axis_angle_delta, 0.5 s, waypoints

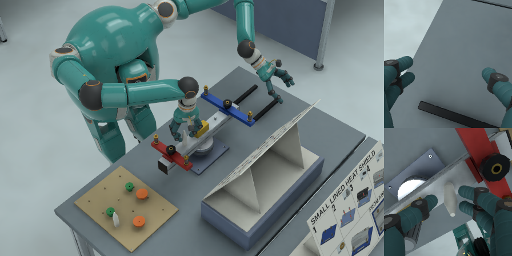R 488 -57 167, -7 -3 -100, -45 -89 6, 27, tips 0 -22 145, 12 22 146, -12 22 147. L 541 429 99, 70 26 -67, 35 -94 -1, 90, tips 0 54 146, 12 -53 147, -12 -53 146. Base. Camera 1474 -882 1560, -52 45 -73, 68 74 -3

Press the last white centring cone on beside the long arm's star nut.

right position: 0.1 -1.8 5.3; rotation: 0.25 -0.89 0.38 5.1; gripper: 3.4; thumb: 0.0 -0.4 0.0; index: 0.0 0.4 0.0; middle: 0.0 0.3 0.0
left position: 0.0 0.0 0.0; gripper: 9.0; thumb: 0.0 0.0 0.0; index: 0.0 0.0 0.0; middle: 0.0 0.0 0.1
base: 0.0 0.0 0.0
